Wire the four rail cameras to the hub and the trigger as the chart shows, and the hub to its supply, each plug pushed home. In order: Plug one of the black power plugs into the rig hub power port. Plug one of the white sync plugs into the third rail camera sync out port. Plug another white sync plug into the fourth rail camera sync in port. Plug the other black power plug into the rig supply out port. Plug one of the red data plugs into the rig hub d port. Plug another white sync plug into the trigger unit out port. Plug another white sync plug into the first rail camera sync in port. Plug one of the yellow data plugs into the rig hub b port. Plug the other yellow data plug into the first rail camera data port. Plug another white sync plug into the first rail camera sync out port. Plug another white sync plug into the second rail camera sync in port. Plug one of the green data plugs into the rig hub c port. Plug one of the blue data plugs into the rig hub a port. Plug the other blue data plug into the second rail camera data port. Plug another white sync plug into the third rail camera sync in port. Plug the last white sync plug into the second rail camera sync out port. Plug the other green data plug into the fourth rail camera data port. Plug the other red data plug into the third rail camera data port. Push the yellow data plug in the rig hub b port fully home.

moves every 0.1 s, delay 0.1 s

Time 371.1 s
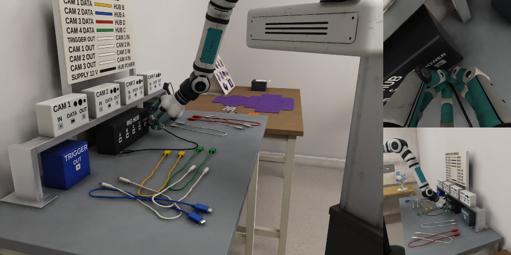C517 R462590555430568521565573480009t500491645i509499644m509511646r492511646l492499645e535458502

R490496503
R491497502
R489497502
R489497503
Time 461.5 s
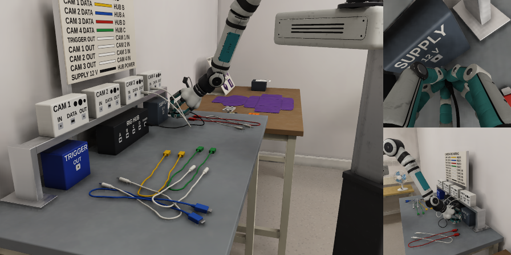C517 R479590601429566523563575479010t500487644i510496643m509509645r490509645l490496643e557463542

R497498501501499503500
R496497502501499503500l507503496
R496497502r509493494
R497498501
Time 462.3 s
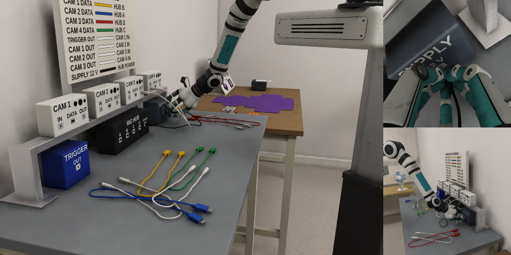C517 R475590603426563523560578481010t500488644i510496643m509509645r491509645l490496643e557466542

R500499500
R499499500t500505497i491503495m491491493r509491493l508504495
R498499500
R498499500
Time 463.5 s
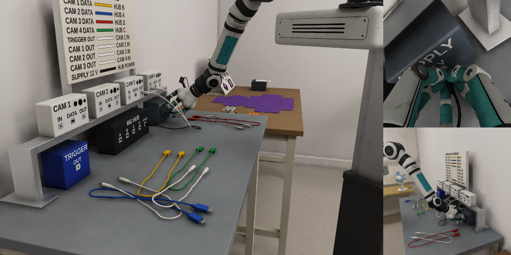C517 R474590603426563523560578481010t500488643i510497643m509510645r490510645l490497643e557468542

R501498499500499500500t500492503i509497503m502505501r499505501l492497504
R505498498500499499500t500492502i510497503m504508501r496508502l491497503
R508497498499500498500t500491502i507497502m504506501r496506502l493498502
R509498497499500497500t500494501i505498501r496505501
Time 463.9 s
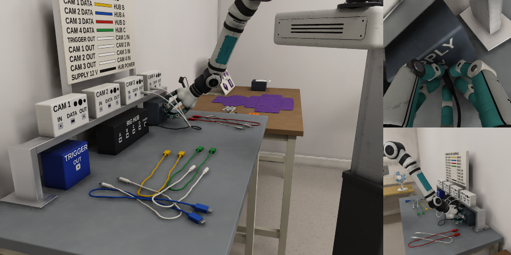C517 R474590603426564522561577481027t500479646i520494646m512517646r488517646l480494646e557467542

R509499497499499497500i503499500m502502500r498502500l497499500
R508500497
R506499498499500498500t500501500
R503499498
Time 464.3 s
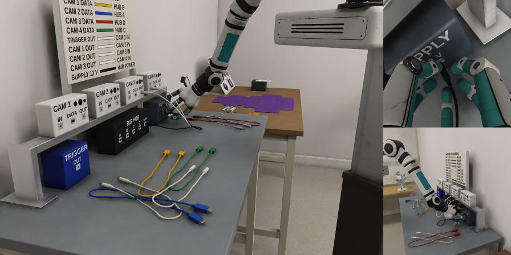C517 R477590602429567521564574480035t500474647i524492647m515520646r485520647l476492647e557464542

hold
hold
hold
hold
hold
R501498499
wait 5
R502497500t500503500i497501500m499498500r502498500l503501500
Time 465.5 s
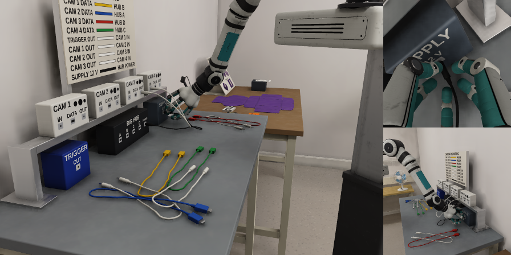C517 R477590601429568521565574480034t500475647i524492647m515520646r485520647l476492647e557464542

R502495500t500507500i494502500m497496500r504495500l506502500
R501495500t500508500i491503500m495493500r506492500l509503500
R500498500i490503500m493491500r507491500l510503500
R499499500t500506500i494502500m494492500r504495500l506502500
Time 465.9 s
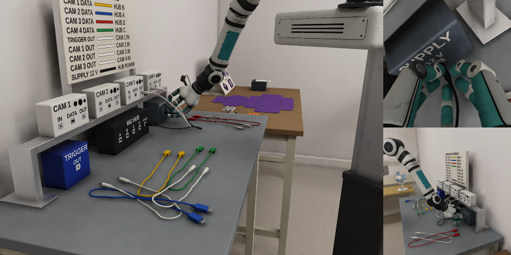C517 R477589602429568521565574480022t500482647i518494647m512516647r489515647l482494647e557463542

R499500500t500506499i494502499m497496499r504495499l506502499
R499499500t500503499r502497498
R499499501t500506497i491503495m494493495r507491495l509503495
R497498501t500510494i485505491m490487491r510486490l515505491
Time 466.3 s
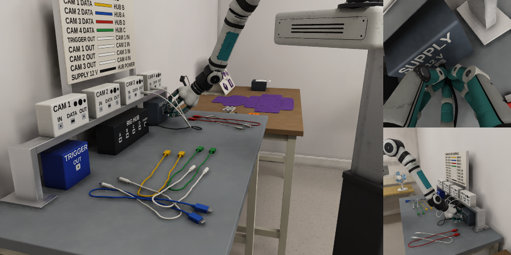C517 R476589602429568521565573480011t500487647i512496647m509511647r492511647l488496647e557464542

R495498502t500513492i482506488m488484488r513483487l518506488
R493497502l517505489
R491497502t500511494
R490497503t500510494
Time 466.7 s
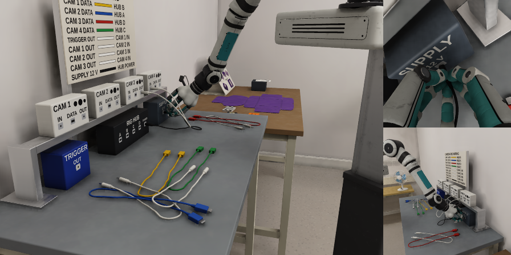C517 R475589602430568520565573480008t500490645i510498645m508510646r493511647l490498645e557464542

R490497503
R490497503
R489497503
R490497503
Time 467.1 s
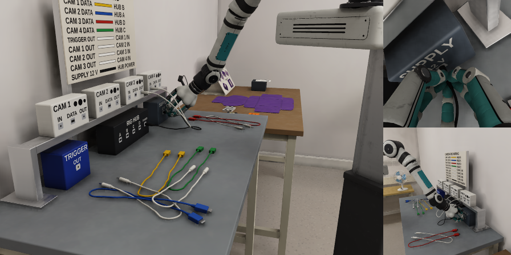C517 R475589602430569520565573479008t500491644i510499645m507511646r493512647l490499645e556465541

R492497502
R496498501
R500499499i484503490m489484489r512482487l516502490
R501499498t500504497i490501493m492489492r508487491l511501493
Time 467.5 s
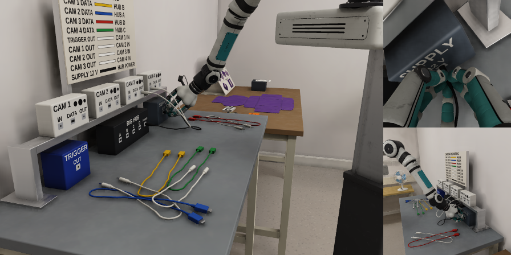C517 R475589602430568520565573480008t500491644i510499645m508511646r493512647l490499645e556465541

R502498498t500499500i497499498m497495497r503494496l503499498
R503498498t500492501i507496501m502504500r497503499l493496501
R504498497t500496502i504498502m501502501r498502500l495498502
R504498497t500493501i508497501m503505500r496505500l492497501
